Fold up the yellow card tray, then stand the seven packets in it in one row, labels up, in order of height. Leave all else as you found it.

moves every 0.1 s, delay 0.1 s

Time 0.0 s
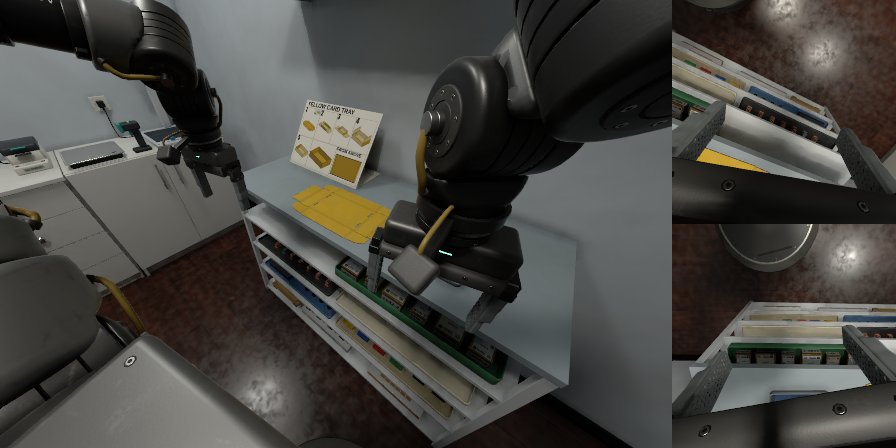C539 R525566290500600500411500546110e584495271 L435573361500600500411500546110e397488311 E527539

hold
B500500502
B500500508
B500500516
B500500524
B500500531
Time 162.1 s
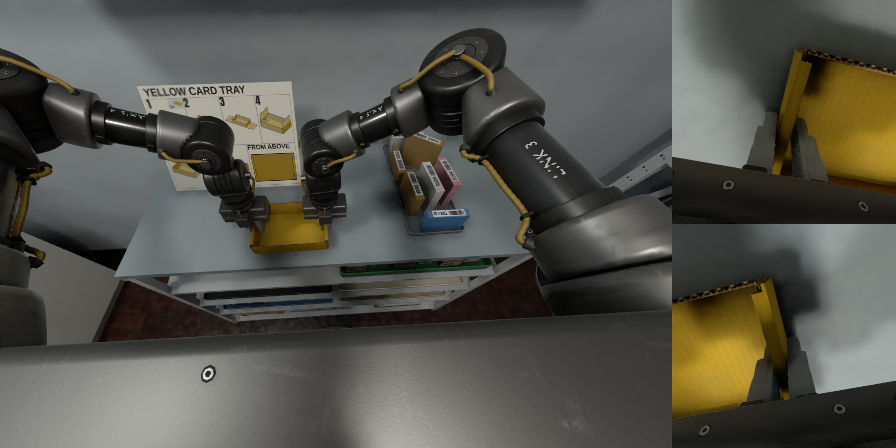C558 R491646338500600501600500507009e542544334 L441643334500600500600500507016e392540320 E497558

L500483501
L500484501
L499485501
L493490500
L489497500
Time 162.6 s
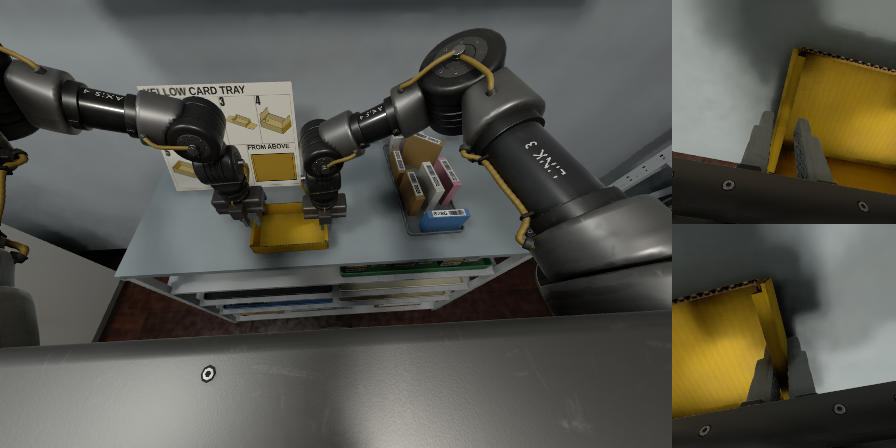C558 R491646338500600501600500507009e542544334 L441633333500600500600500507022e390533318 E497558

L490504501
L496508502
L499508502
L500506502
L500506501
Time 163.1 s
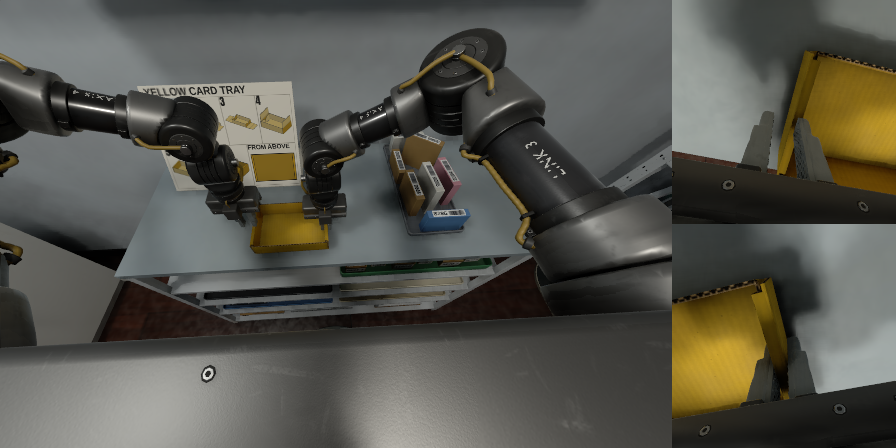C558 R491646338500600501600500507009e542544334 L438635333500600500600500507021e388535317 E497558

L500507501
L499509501
L499510501
hold
hold
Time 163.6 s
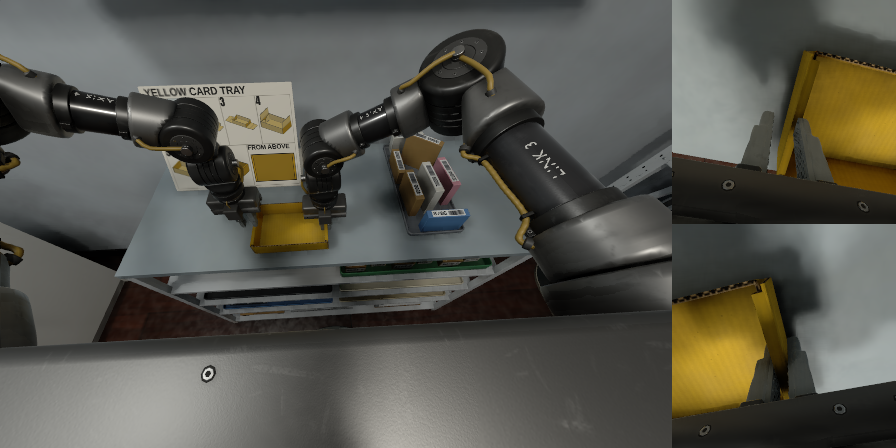C558 R491646338500600501600500507009e542544335 L438635334500600501600500507021e388535318 E497558

hold
hold
L498505501
L498500501
L499495501
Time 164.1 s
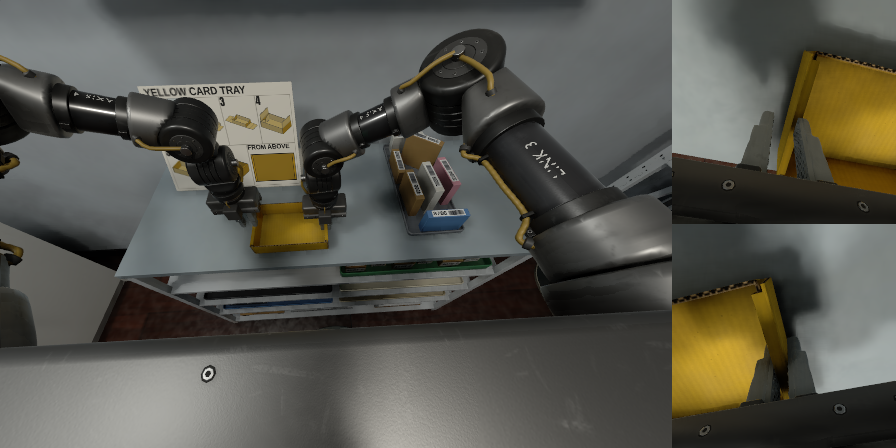C558 R491646338500600501600500507009e542544334 L438635334500600500600500507022e388535317 E497558

L499491501e501489498
L497487501
L494485501
L493485500
L493487500
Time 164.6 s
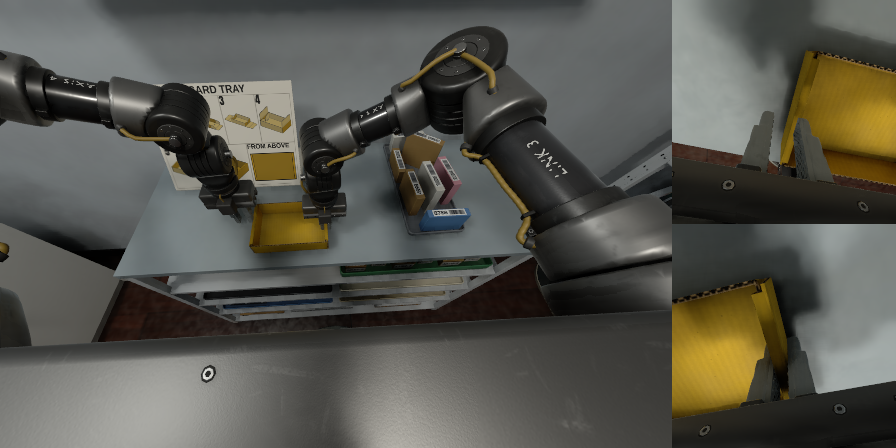C558 R491646338500600501600500507009e543543334 L436628333500600500600500507022e386529315 E497558

L496492501
L499497501
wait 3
R500506501
R500503501
R500501501
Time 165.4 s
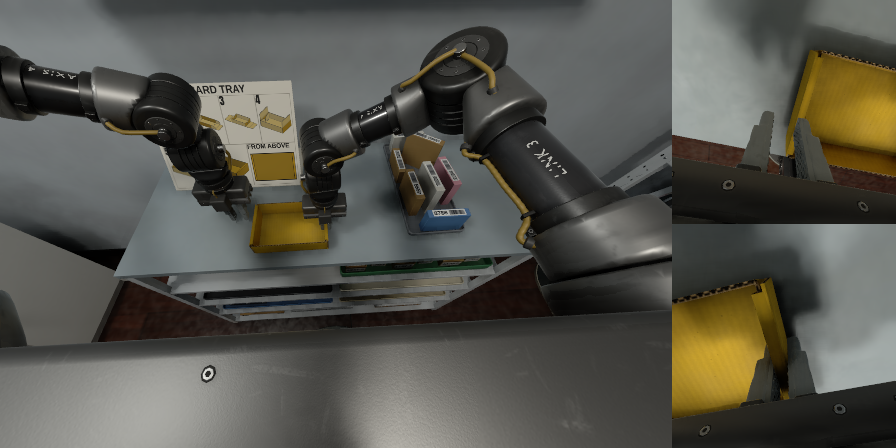C558 R491646338500600501600500507009e543543334 L435625333500600500600500507022e385527314 E497558

R501499501
R507499503
R514499504 L500500500
R518499506
R519500506
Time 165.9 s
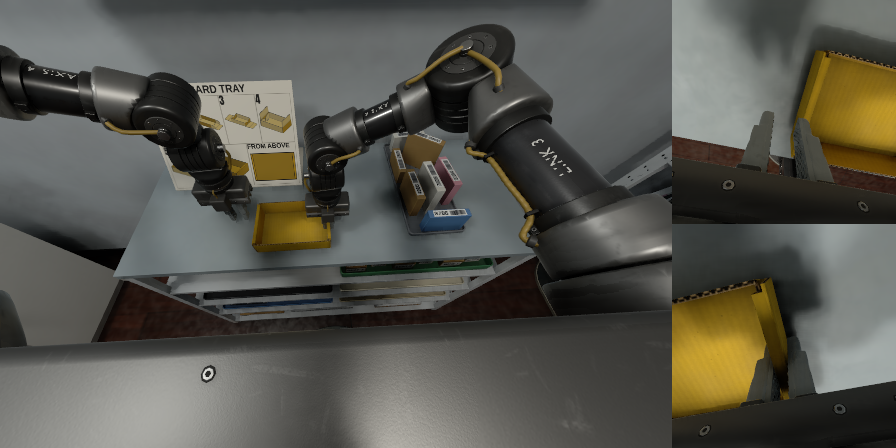C558 R495645339500600500600500507009e547542335 L435625333500600500600500507022e385527313 E497558

R519500506e515495502
R519500505
R519500506
R519500505
R519500506
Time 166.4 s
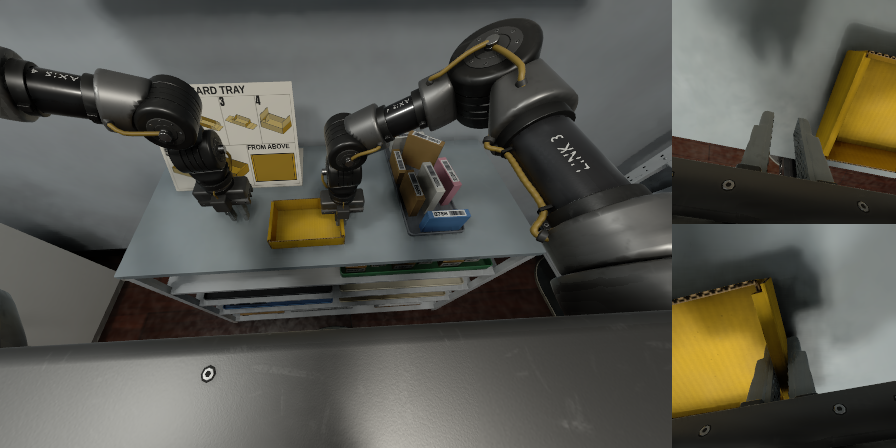C558 R504646342500600500600500507009e556541335 L435626333500600500600500507022e385528314 E497558

R517500505
R511501503
R504501501
hold
hold
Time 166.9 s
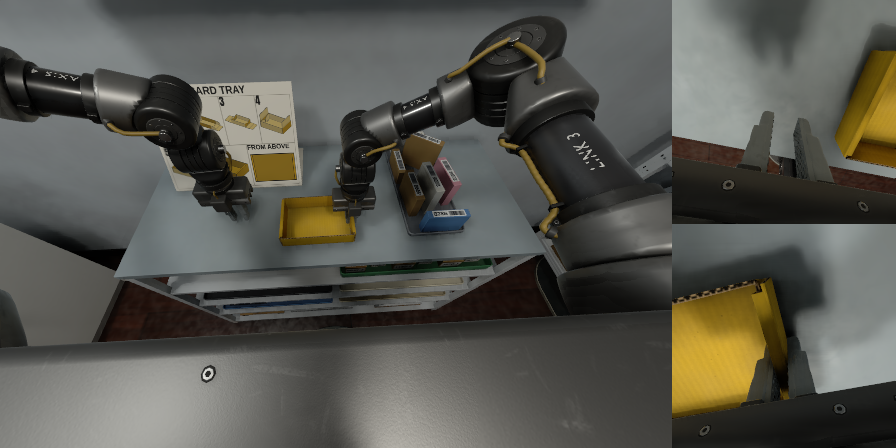C558 R510646343500600500600500507009e560541336 L435626333500600500600500507022e385528314 E497558

R500501500
hold
hold
R500500500499500500517
hold
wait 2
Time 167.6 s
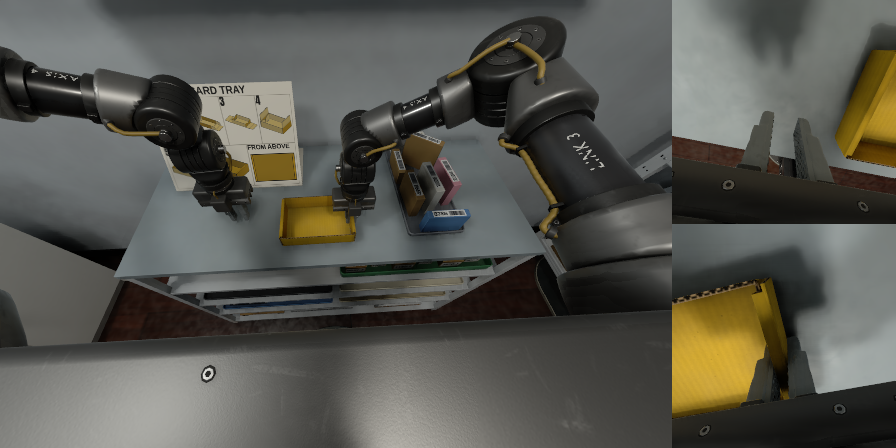C558 R510646343500600500600501507018e560541336 L435626333500600500600500507022e385528314 E497558

hold
hold
R500495500
R500485500
R500477500
R500474499
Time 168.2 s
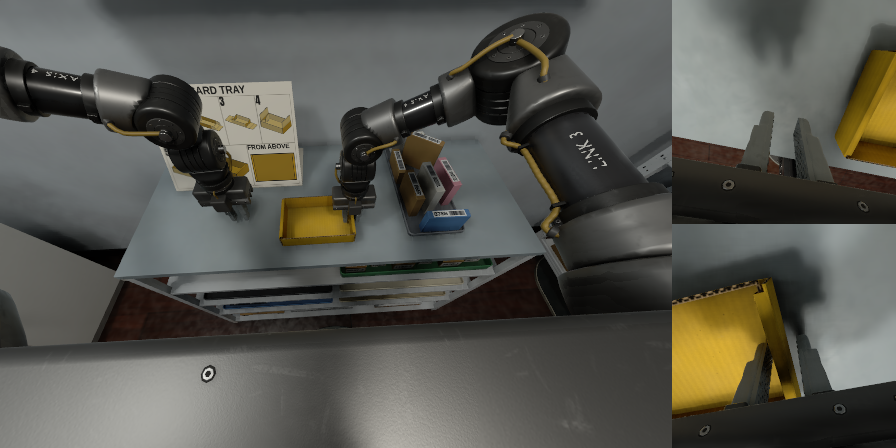C558 R510642343499600500600501507026e561538335 L435626333500600500600500507022e385528313 E497558

R501475499
R500475500
R503474503500500499514
R508472507e508477494
R512471509500500500500
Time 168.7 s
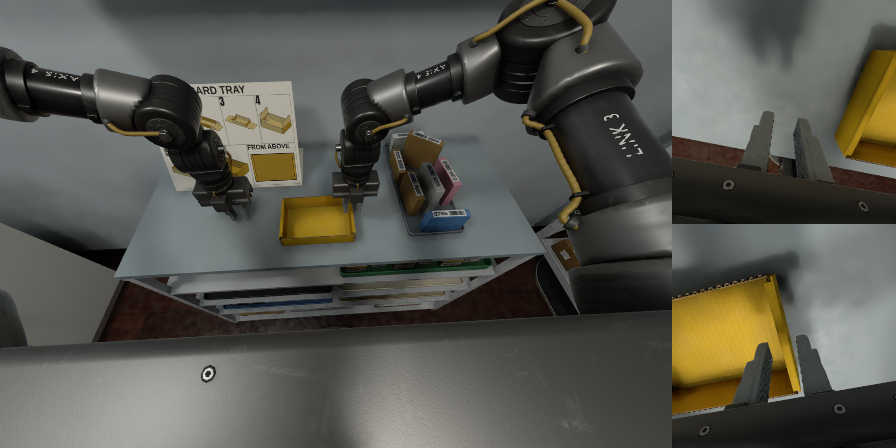C558 R511629344500600500600500507032e564528333 L435626333500600500600500507022e385528313 E497558

R514470510
R514470511
R513471512
R510477510
R505488505
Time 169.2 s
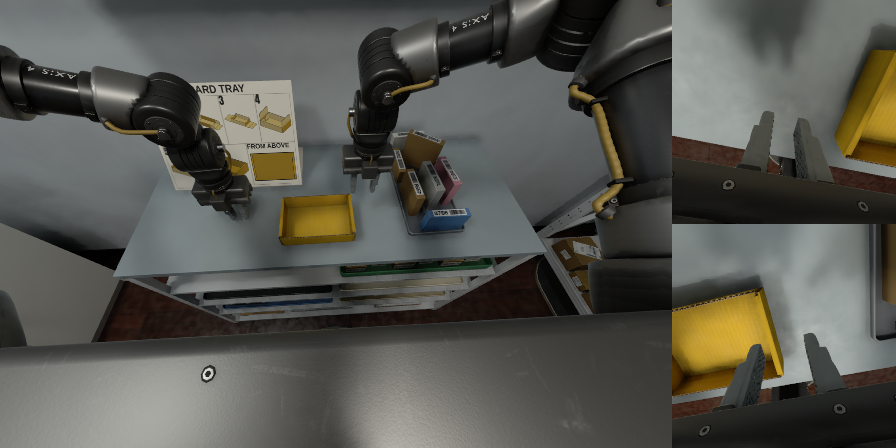C558 R517614350500600500600500507040e570517330 L435625333500600500600500507022e385527313 E497558

hold
hold
B500500501
B500500511
B500500528
L498500499 B500500545
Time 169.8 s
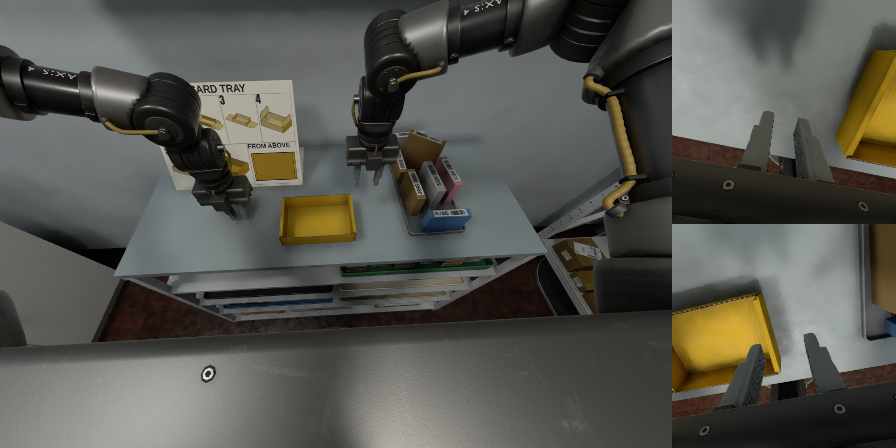C558 R518612350500600500600500507040e568517331 L435625333500600500600500507022e383527312 E497558

R497499499 L496500499500499499500 B500500553
R497499499 B500500550
B500500538
L503499500 B500500520
hold
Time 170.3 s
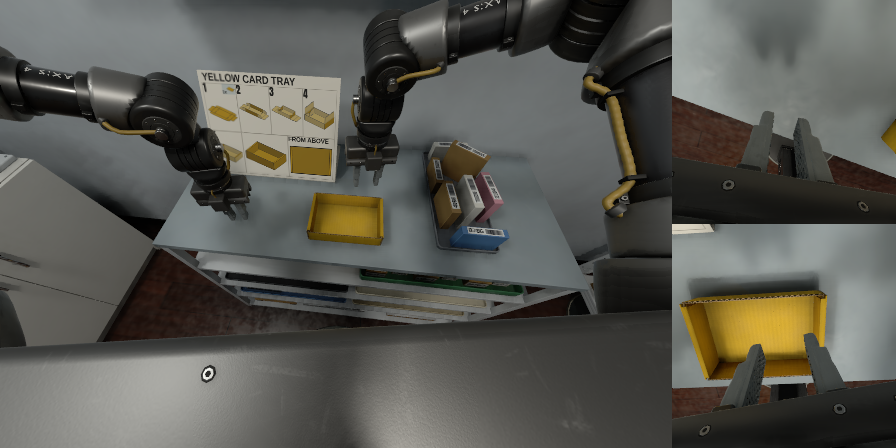C558 R518612350500600500600500507040e571517330 L435625333501600500600499508022e385527313 E497558

R504501501 L504500501
hold
hold
hold
hold
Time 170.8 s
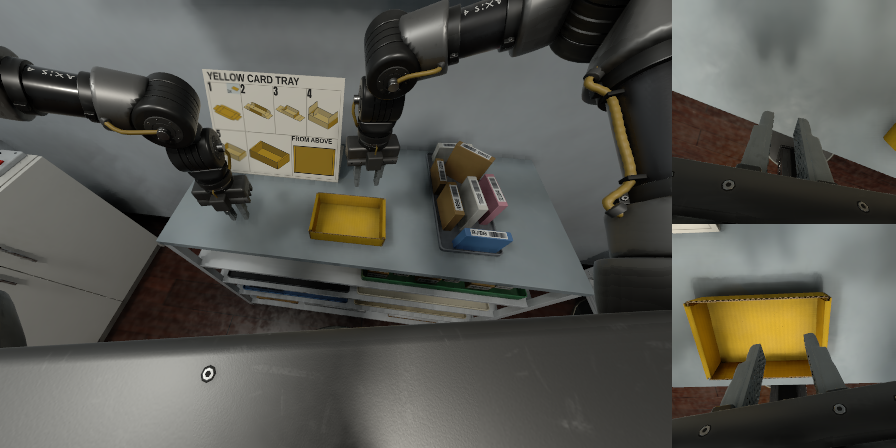C558 R518612350500600500600500507040e571517330 L435625333500600500600500508022e385527313 E497558

hold
R518500508501495501510
R535499516502491501500
R545499520503489501500
R546500519503488502500
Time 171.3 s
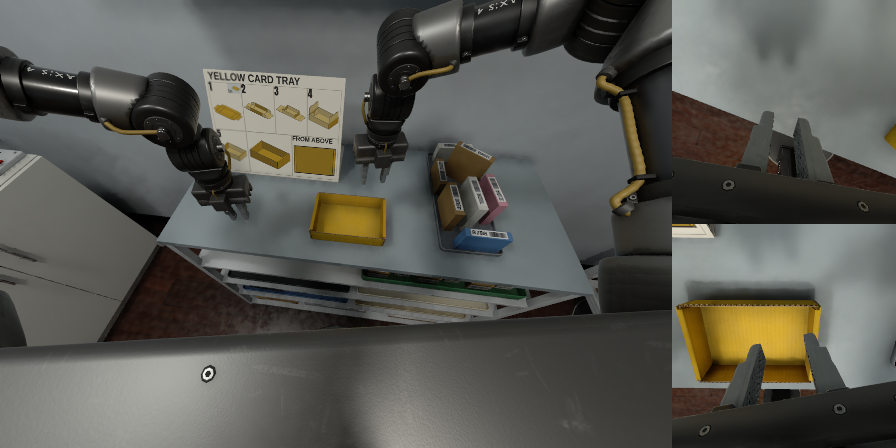C558 R527612354499600501599501515050e581516328 L435626333501600500600499508022e385527313 E497558

R545500520503488502500
R544499521504488501500
R543499521504489501500e530498489
R543499520503489501500e532503489
R544499519503488501500
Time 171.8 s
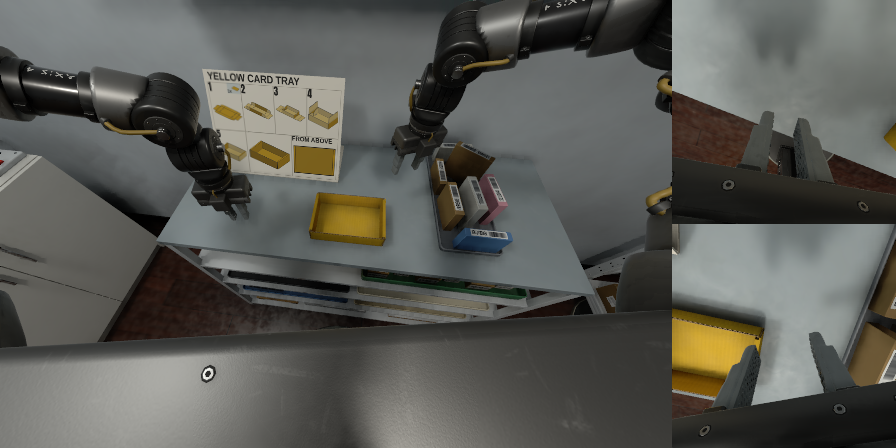C558 R550612365495600507594502535050e598517323 L435626333500600500600500508022e385527313 E497558

R544500519503488502500e531511489
R544499520503489502500e530515490
R543500520503489501500
R544499520504488501500
R544500519504488501500e520512491
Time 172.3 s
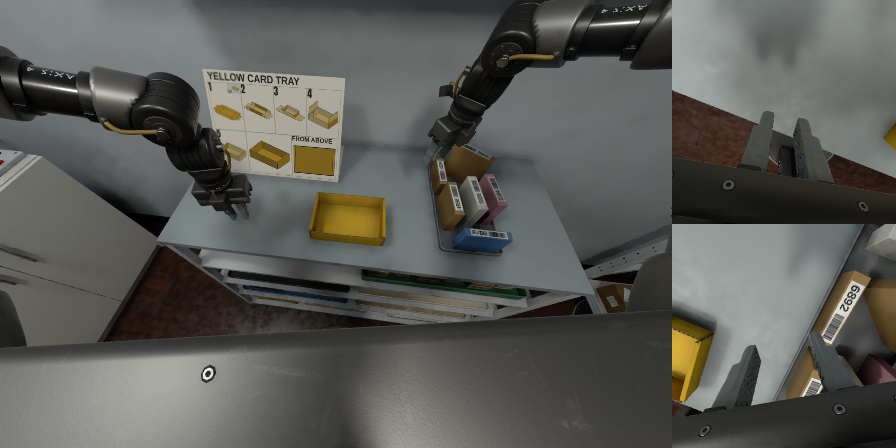C558 R569611374491599510586503552050e609522319 L435625333500600500600500508022e385527313 E497558

R544498519504488501500
R544499519503489501500e513513495
R544498520503489501500
R542500519503489501500
R533503513
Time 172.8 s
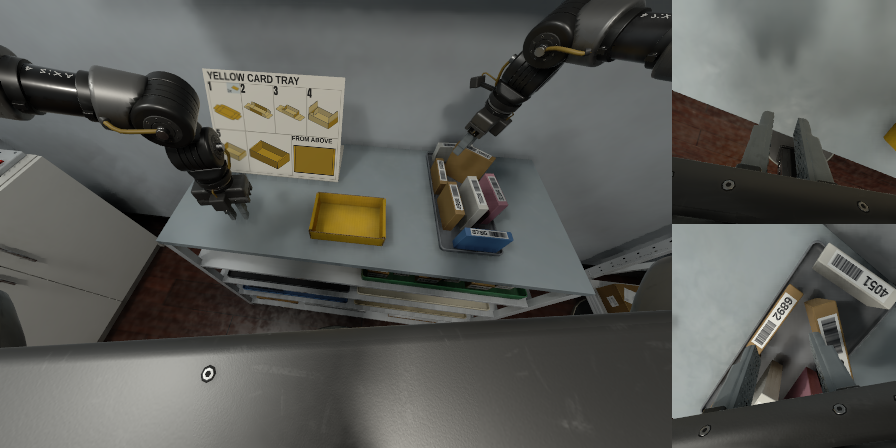C558 R592611383486598513573501568050e617527316 L435625333500600500600500508022e385527313 E497558

R522505506501497500500e504511500
R515506502
R514507501
R509504500
R503502500
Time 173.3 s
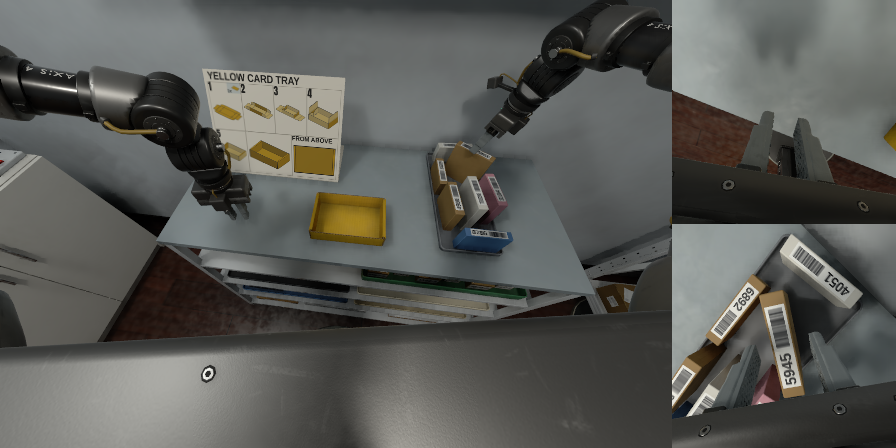C558 R604613387485598514568500573050e618531316 L435625333500600500600500508022e385527313 E497558

R500500500
hold
hold
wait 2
R499499500
hold
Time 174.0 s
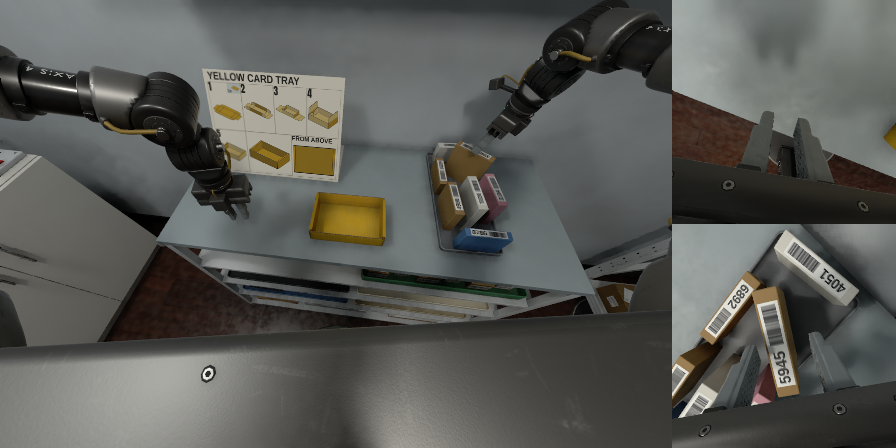C558 R605614387485598514569500573050e618531316 L435625333500600500600500508022e385527313 E497558

hold
hold
R498505497500500500494
R496510495500501500500
R497512495500501500494
R499512498500500500494
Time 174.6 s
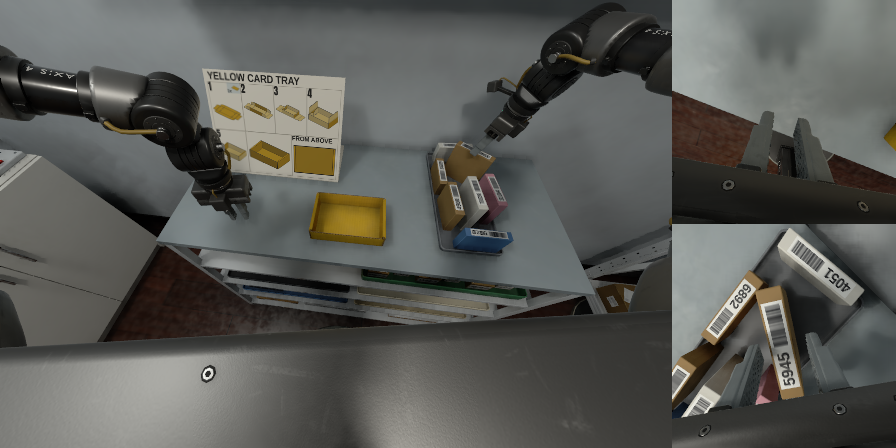C558 R604616386485598514569500572043e619533316 L435625333500600500600500508022e385527313 E497558

R500513499500500500493
R500512500
R500508500
hold
hold
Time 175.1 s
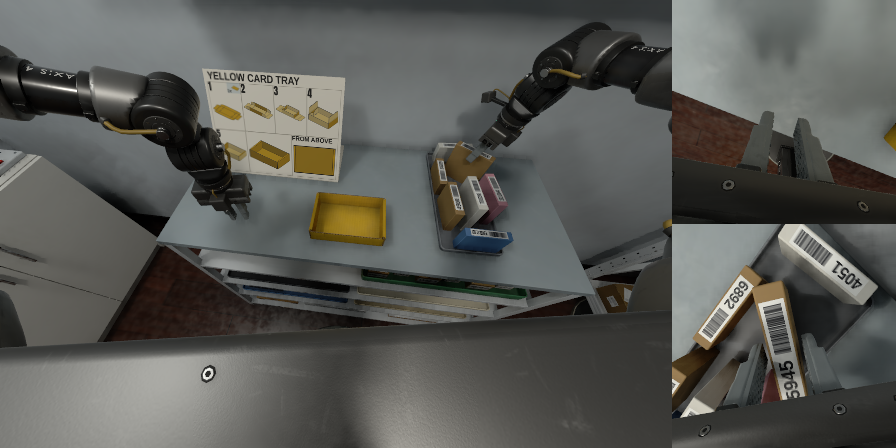C558 R604621386485598514569500572036e620536316 L435625333500600500600500508022e385527313 E497558

R500500499500500500494
hold
R500500500500500500494
hold
R500499500500500500494
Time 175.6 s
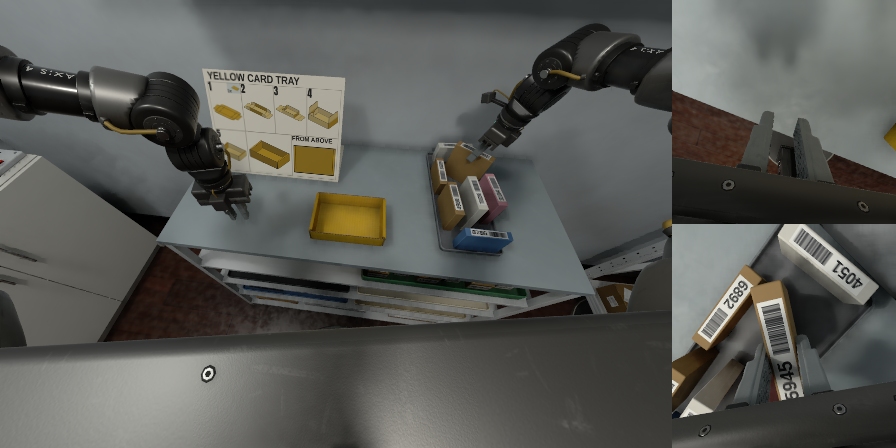C558 R604621386485598514569500572025e620536316 L435625333500600500600500508022e385527313 E497558

hold
R500499499500500500494
hold
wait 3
R500497501
R500494501
